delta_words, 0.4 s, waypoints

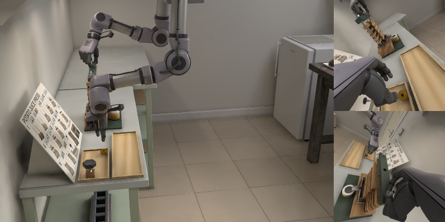R -379 499 1833, 0 100 0, -37 0 -93, 6, tips 16 30 108, 22 58 109, 5 45 63, -12 43 55, -28 40 51. L -279 672 1408, 0 100 0, 38 0 -93, 39, tips 15 -20 124, 23 -74 125, 5 -74 125, -11 -40 66, -27 -38 60. Base. Camera 757, -1 37 93, 100 2 0

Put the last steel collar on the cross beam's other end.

R right 0 open 1t500499500i500501500m500500500r500500500l500500500 L right 0 tipaway 0 open 1t500500500i500500500m500500500r500500500l500499500 B500500500
